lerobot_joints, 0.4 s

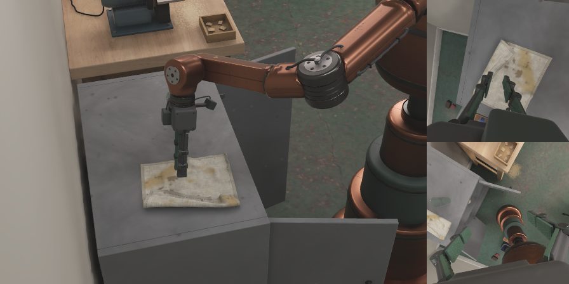R joints 102 25 -66 70 -80 102 -112, 502 94 1326, 0 0 -100, 0 -100 0, 138. L joints 18 78 -30 86 65 -83 55, 441 727 995, -8 27 -96, 69 -68 -25, 30. Torso joints 574. Camera -309 1710 2177, 41 -62 -67, -85 -53 -3
{"right_j1.pos": 102.2, "right_j2.pos": 24.6, "right_j3.pos": -66.1, "right_j4.pos": 69.8, "right_j5.pos": -79.7, "right_j6.pos": 101.9, "right_j7.pos": -111.8, "right_grip.pos": 100, "left_j1.pos": 17.7, "left_j2.pos": 78.0, "left_j3.pos": -30.1, "left_j4.pos": 86.4, "left_j5.pos": 65.0, "left_j6.pos": -83.3, "left_j7.pos": 54.6, "left_grip.pos": 22, "t1.pos": 573.9}

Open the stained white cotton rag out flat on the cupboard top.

{"right_j1.pos": 102.3, "right_j2.pos": 24.6, "right_j3.pos": -66.1, "right_j4.pos": 69.8, "right_j5.pos": -79.8, "right_j6.pos": 101.9, "right_j7.pos": -111.7, "right_grip.pos": 100, "left_j1.pos": 0.0, "left_j2.pos": 87.0, "left_j3.pos": -19.4, "left_j4.pos": 95.5, "left_j5.pos": 78.4, "left_j6.pos": -73.8, "left_j7.pos": 54.1, "left_grip.pos": 22, "t1.pos": 573.9}
